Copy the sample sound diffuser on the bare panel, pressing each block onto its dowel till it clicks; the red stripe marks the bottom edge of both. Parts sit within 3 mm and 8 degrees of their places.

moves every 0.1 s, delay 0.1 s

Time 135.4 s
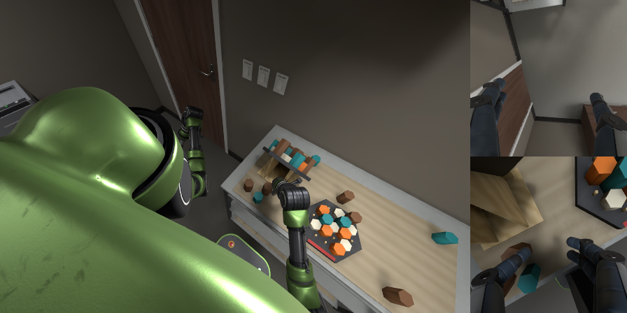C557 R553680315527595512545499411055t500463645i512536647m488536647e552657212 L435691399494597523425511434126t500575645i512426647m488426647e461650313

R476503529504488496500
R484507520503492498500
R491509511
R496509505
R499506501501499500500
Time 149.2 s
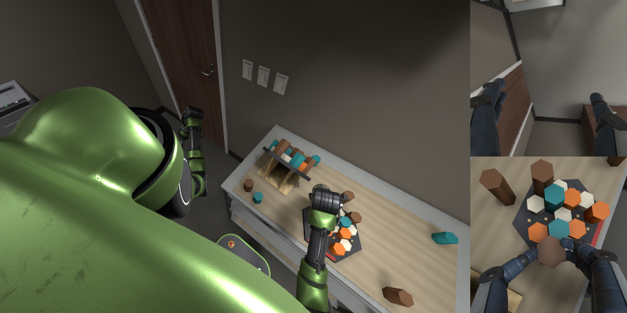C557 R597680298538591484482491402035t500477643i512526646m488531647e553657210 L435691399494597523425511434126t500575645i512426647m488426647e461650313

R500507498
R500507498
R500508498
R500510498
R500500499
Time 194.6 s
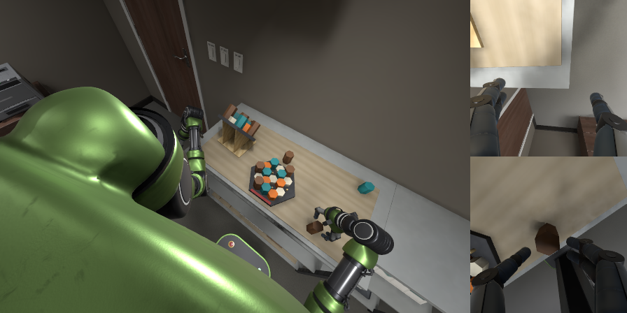C557 R593684281500600500531500405055t500463645i512536647m488536647e547657201 L435691399494597523425511434126t500575645i512426647m488426647e461650313

R500519499
R500513499
hold
hold
hold
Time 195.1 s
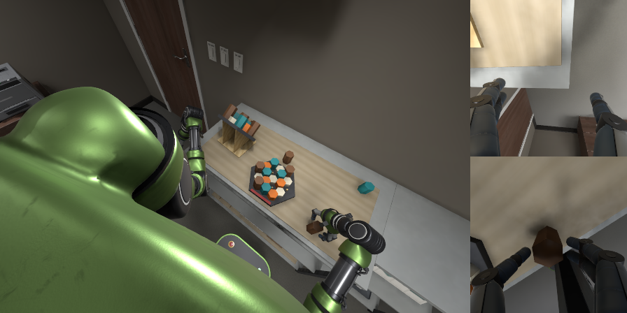C557 R593691281500600500532500405055t500463645i512536647m488536647e546657200 L435691399494597523425511434126t500575645i512426647m488426647e461650313

hold
R500501499t500505500i500495500m500495500
hold
R500502499t500505500i500495500m500495500
Rt500505500i500495500m500495500
Rt500505500i500494500m500495500
R500498499t500505500i500494500m500495500
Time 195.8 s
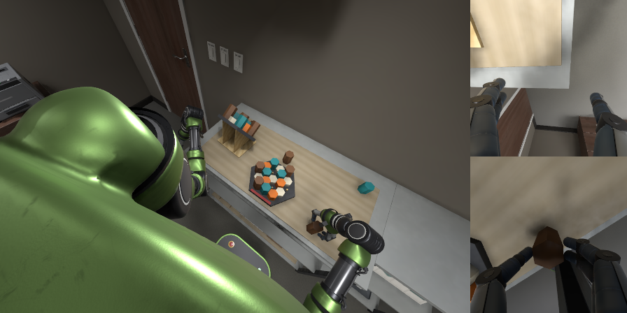C557 R593692281500600500532500405044t500469646i512530647m488530647e546657200 L435691399494597523425511434126t500575645i512426647m488426647e461650313

R498490501t500501500i500499500m500499500
R494481506500498500500t500511497i500492498m500492498
R485476517500494500500t500522492i500483494m500484495
R475476529500490500500t500530488i500477492m500477493
R466477539500487500500t500528489i500477492m500478493
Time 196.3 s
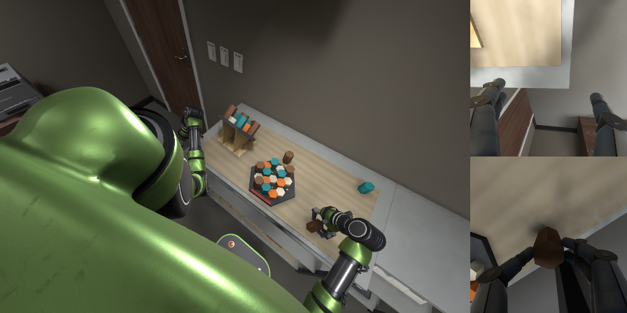C557 R592688283500600500533500406039t500471645i512528647m488528647e547657201 L435691399494597523425511434126t500575645i512426647m488426647e461650313

R460476547500485500500i500476492m500477493
R457476550500484500500
R456475552500483500500
R455475552500483500500
R455475552500483500500
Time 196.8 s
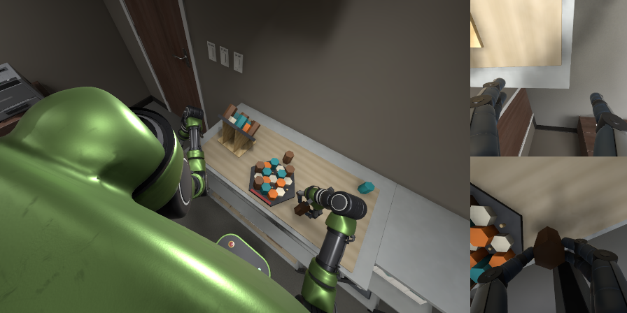C557 R578679300501600499550499414037t500473645i512528647m488528646e555657214 L435691399494597523425511434126t500575645i512426647m488426647e461650313

R455476552499483500500
R456476551500483500500
R460479546500485500500
R466483538500487501500
R475492528500490501500
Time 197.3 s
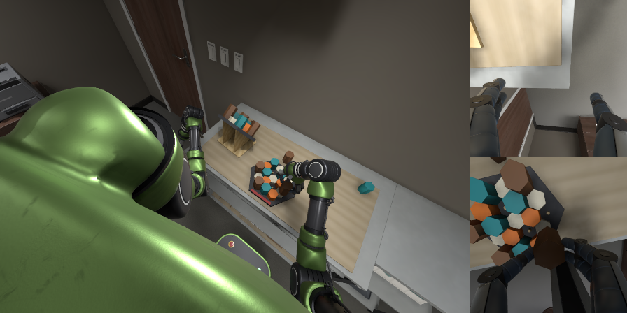C557 R558669323502600498571497430037t500473645i512528647m488528646e557653236 L435691399494597523425511434126t500575645i512426647m488426647e461650312

R483500518500493501500
R490505510
R495507504501498500500
R498505501
hold
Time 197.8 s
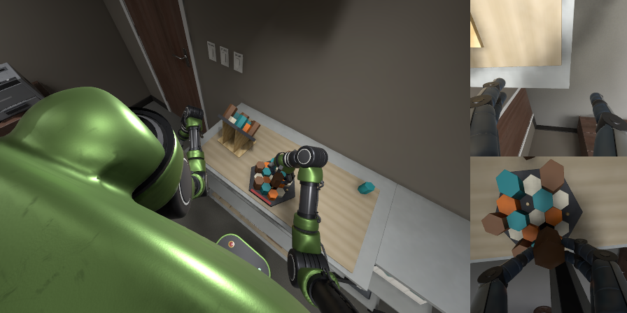C557 R551668331502600498577497437037t500473645i512528647m488528646e556650243 L435691398494597523425511434126t500575645i512426647m488426647e461650312

hold
hold
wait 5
R501501500
R502503500499499501500
R502508500
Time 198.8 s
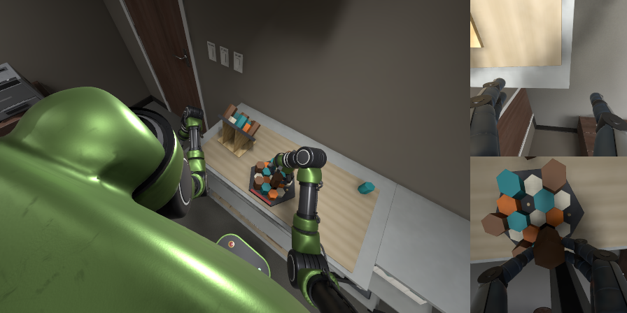C557 R551669331502600499578497437037t500473645i512528647m488528646e556650243 L435691398494597523425511434126t500575645i512426647m488426647e461650312

R501512499
R499518498
R499520497
R499515497
hold
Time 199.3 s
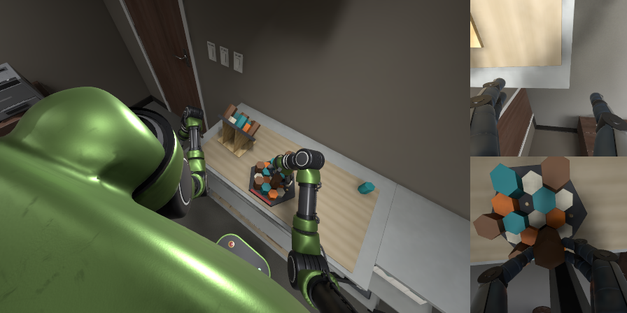C557 R551675332501600498578497438037t500473645i512528647m488528646e556650242 L435691398494597523425511434126t500575645i512426647m488426647e461650312

hold
R500500499
hold
hold
R500503499
R499507498
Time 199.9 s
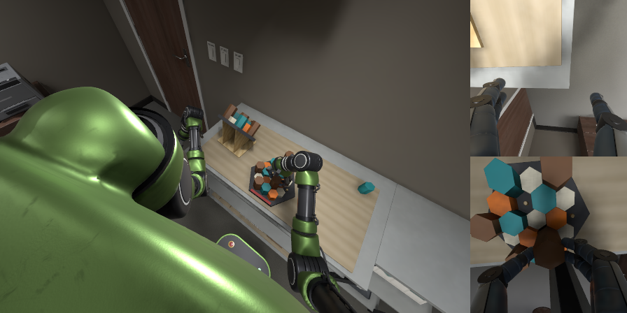C557 R551677332501600498578497438037t500473645i512528647m488528646e556651241 L435691398494597523425511434126t500575645i512426647m488426647e461650312

R499512498
R500515498
R501517499
R501518499
R501518499
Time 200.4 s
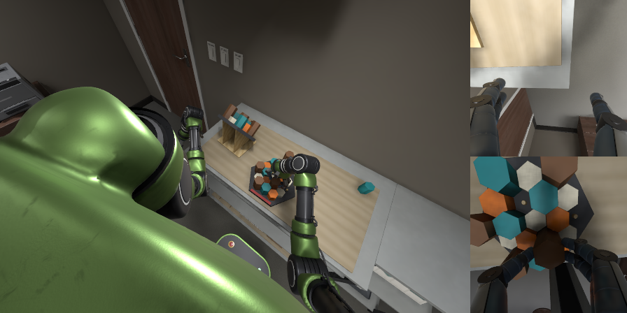C557 R551683332501600497578497438037t500473645i512528647m488528646e555651240 L435691398494597523425511434126t500575645i512426647m488426647e461650312

R501517498
R500512498
hold
hold
R501503498
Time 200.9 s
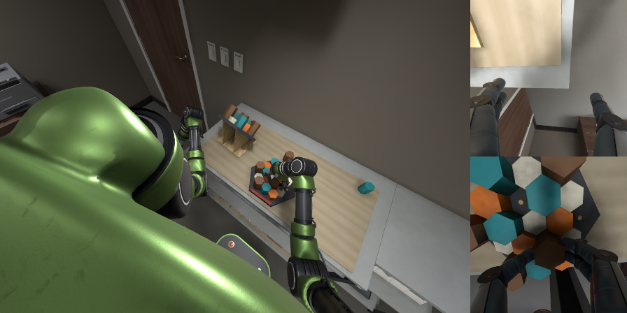C557 R551687332501600498578498438037t500473644i512528647m488528646e555652238 L435691399494597523425511434126t500575645i512426647m488426647e461650313

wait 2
R501501498t500514496i500487497m500488497
R501497498t500501500i500499500m500499500
R501488498t500499500i500501500m500501500
R503478498500501500500t500498500i500503500m500503500
R512469499501503500500t500498500i500504500m500504500
R524467498501506500500t500494500i500507500m500507500
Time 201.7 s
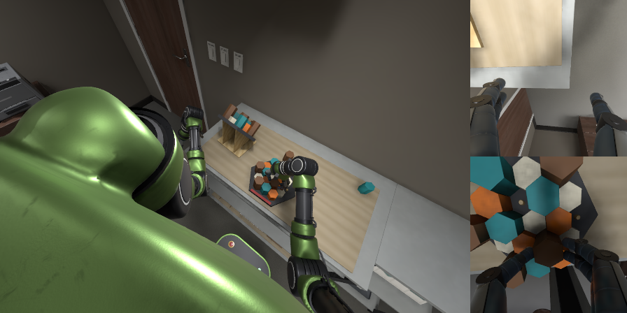C557 R551686332501600497578497438042t500470645i512529647m488529647e555652239 L435691398494597523425511435126t500575645i512426647m488426647e461650312

R543476498501510500500t500494500
R559487498501514499500
R570495498501517499500
R574498498502518498500
R574500497502518498500
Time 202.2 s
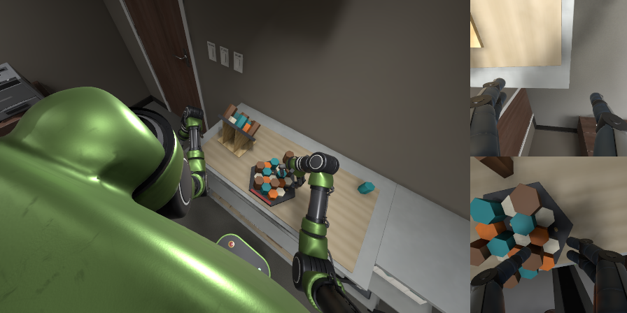C557 R568677332501600499568498427055t500464645i512536647m488536647e560651241 L435691398494597523425511434126t500575645i512426647m488426647e461650312

R574501497502518498500t500499501
R574503497501518498500
R575503498501518498500
R575504498501518497500
R575504498502518497500
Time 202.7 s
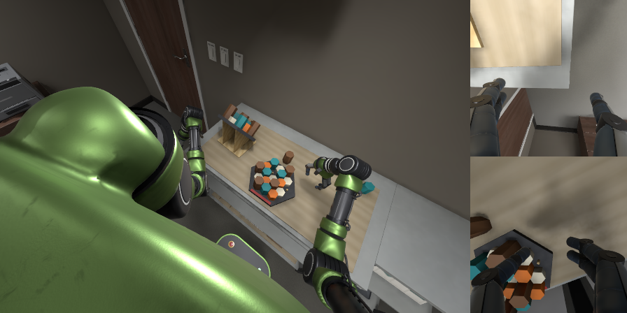C557 R595677331503600500550499413056t500462646i512536647m488536647e569649242 L435691399494597523425511434126t500575645i512426647m488426647e461650312

R574504497502518497500
R574504497502518497500
R574504497501518498500
R575503498501518497500
R575503498501519497500
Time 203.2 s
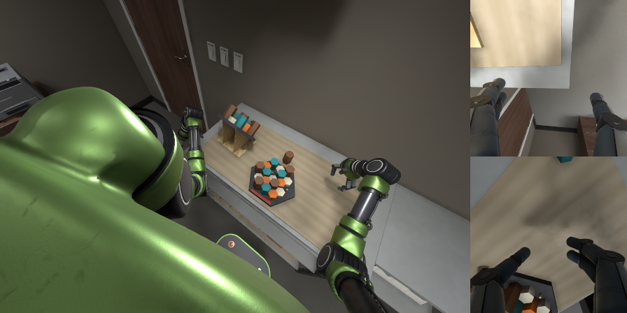C557 R628679331506600501524499403056t500462646i512536647m488536647e580644245 L435691398494597523425511434126t500575645i512426647m488426647e461650312

R574504498501518497500
R574504498501518497500
R573504498501518497500
R565503498501516497500
R555504498501514498500
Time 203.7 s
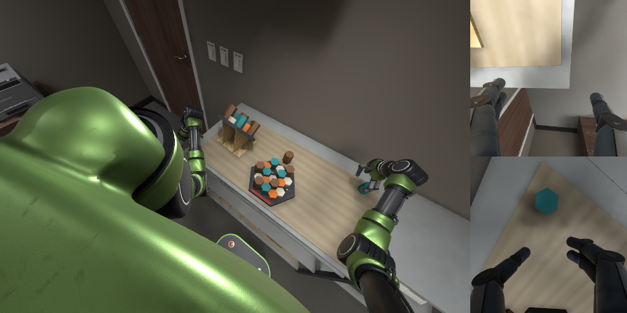C557 R658681331509600499499499400056t500462646i512536647m488536647e594635251 L435691398494597523425511435126t500575645i512426647m488426647e461650312

R539507498501510498500
R526509499
R514510498500503499500
R507509499500502499500
R502506499
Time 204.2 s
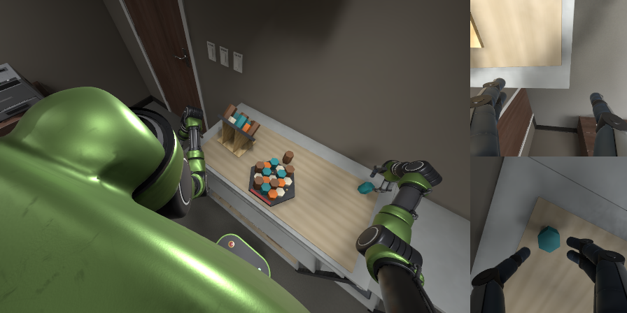C557 R675684330510599499485500401056t500462646i512536647m488536647e603626254 L434691398494597523425511434126t500575645i512426647m488426647e460650312

hold
hold
hold
hold
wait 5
R499506497
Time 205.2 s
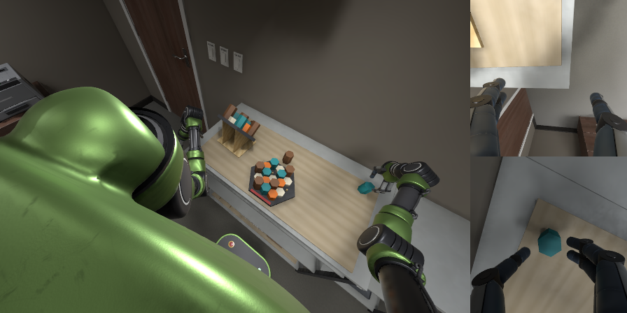C557 R675686331511599498484500401056t500462646i512536647m488536647e603626255 L434691398494597523425511434126t500575645i512426647m488426647e461650312

R498512497
R498519496
R499520498
R499517498
R500511499
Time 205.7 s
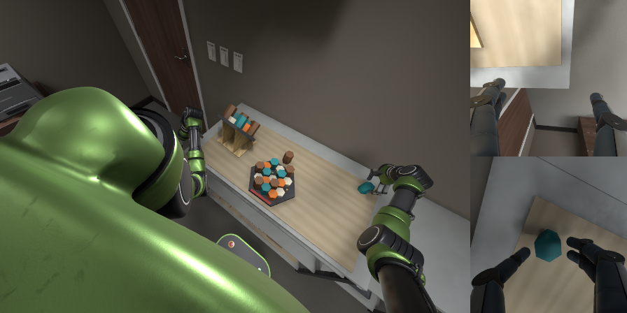C557 R675692330511599498484500401056t500462646i512536647m488536647e603626255 L434691398494597523425511434126t500575645i512426647m488426647e461650312

R499506498
hold
hold
hold
R500499499
hold
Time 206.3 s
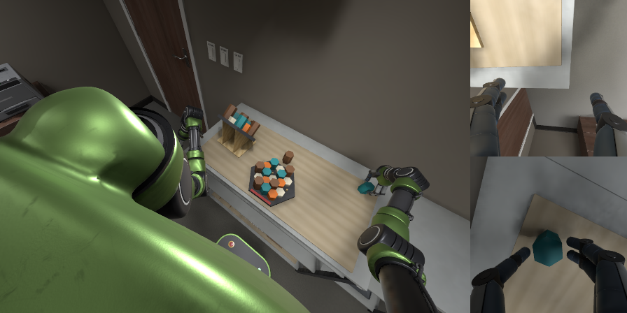C557 R675694330511599498484500401056t500462646i512536647m488536647e603626255 L434691398494597523425511434126t500575645i512426647m488426647e461650312

hold
hold
R499500498t500505500i500495500m500495500
hold
R499501499t500505500i500495500m500495500
Rt500506500i500495500m500495500
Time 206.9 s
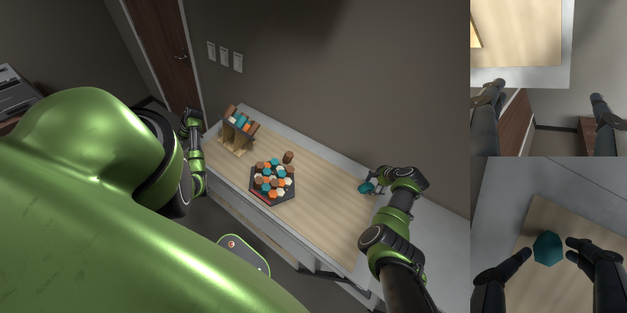C557 R675695330511599498484500401050t500466646i512533647m488533647e603625255 L434691398494597523425511434126t500575645i512426647m488426647e461650312

Rt500506500i500495500m500495500
R499498498t500506500i500495500m500495500
R495490498500499500500t500502500i500499500m500499500
R489482498500497500500t500512496i500491498m500492498
R474479498500493500500t500522492i500483495m500483495
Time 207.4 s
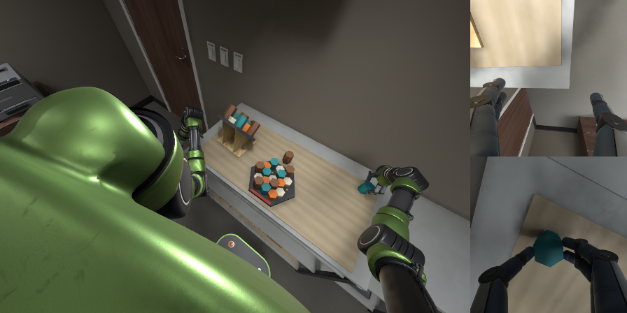C557 R674694330511599498485500401041t500470646i512529647m488529647e603626255 L434691398494597523425511434126t500575645i512426647m488426647e460650312

R458482498500488500500t500530487i500476492m500477492
R442486497499484500500t500527488
R433487497499481500500t500527489i500475492m500476492
R428487497499480500500
R426487497499479501500
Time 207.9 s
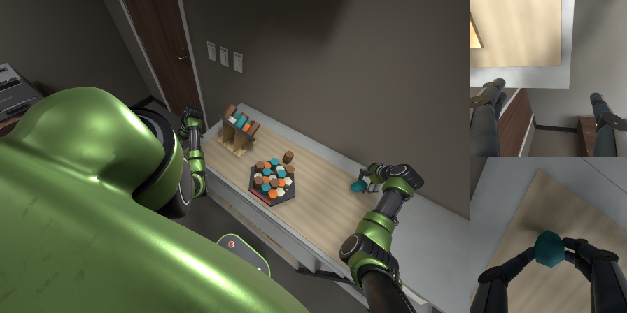C557 R658688330512599500501500400037t500474644i512529647m488529647e592637249 L434691398494597523425511434126t500575645i512426647m488426647e461650312

R426487497499479501500
R426488497499479501500
R426488497499479500500
R426488498500479500500
R426487498500479501500
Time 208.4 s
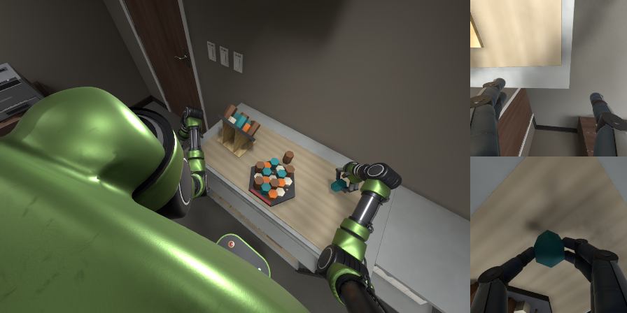C557 R629683329512599502529498404037t500474644i512529647m488528647e578646243 L435691398494597523425511434126t500575645i512426647m488426647e461650312

R426487498499478501500
R426488497499478501500
R426488497499478501500
R426488497499479500500
R427488498499479500500
